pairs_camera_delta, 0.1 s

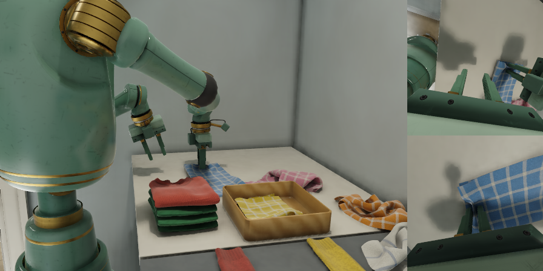R -7 101 1293, 2 97 24, 25 23 -94, 13. L -156 61 1233, 28 88 39, 93 -35 12, 36. Base. Camera 1222, 1 -97 -24

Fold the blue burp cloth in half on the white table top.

R: position x=-1 y=+0 z=+3 rotation rx=-0.8 ry=+0.1 rz=-0.6 grip=+11 | base forward=+0 left=+0 turn_left=+0.0
